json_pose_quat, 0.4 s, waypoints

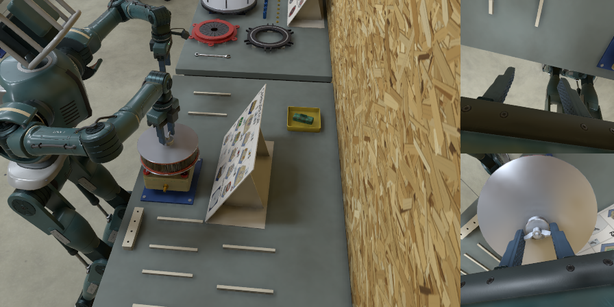R 411 -17 1026, 0 0 -100, 38 92 1, 40. L 330 332 1052, 0 0 -100, 3 -100 0, 70. Base. Camera 769 -1126 2019, -10 72 -68, 99 12 -1
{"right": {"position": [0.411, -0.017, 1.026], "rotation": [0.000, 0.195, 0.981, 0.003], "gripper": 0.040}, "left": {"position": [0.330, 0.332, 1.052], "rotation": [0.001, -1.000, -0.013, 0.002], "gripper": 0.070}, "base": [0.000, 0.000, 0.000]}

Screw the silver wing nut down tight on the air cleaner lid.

{"right": {"position": [0.412, -0.017, 1.027], "rotation": [0.001, 0.546, 0.838, 0.002], "gripper": 0.030}}
